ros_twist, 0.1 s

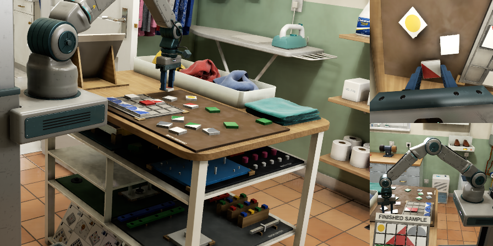R 653 90 49, 1 0 -100, -99 -16 -1, 41. Base. Camera -800 -1265 523, 72 62 -30, 67 -74 8

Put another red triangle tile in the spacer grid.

twist: {linear: {x: -0.081, y: -0.009, z: 0.042}, angular: {x: 0.01, y: -0.04, z: 1.53}}
gripper: {position: 0.036}
cmd_vel: {linear: {x: 0.000, y: 0.000}, angular: {z: 0.00}}
